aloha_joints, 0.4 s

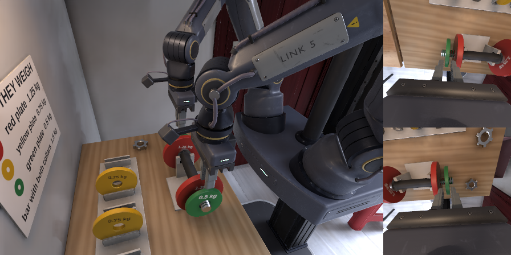R joints -14 26 12 109 -28 58 43, 400 -91 168, 0 1 -100, 0 -100 -1, 17. L joints -24 23 -6 111 -21 55 31, 400 130 168, 0 0 -100, 1 -100 0, 17. Torso joints 530. Base. Camera 542 418 521, -27 -78 -57, -95 30 4
[-0.414, 0.394, -0.113, 1.933, -0.358, 0.956, 0.543, 0.15, -0.239, 0.457, 0.213, 1.899, -0.483, 1.004, 0.744, 0.15, 0.530, 0.000, 0.000, 0.000]

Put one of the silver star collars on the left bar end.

[-0.466, 0.415, -0.120, 1.928, -0.345, 0.956, 0.671, 0.52, -0.202, 0.461, 0.221, 1.870, -0.487, 1.022, 0.648, 0.52, 0.530, 0.000, 0.000, 0.000]
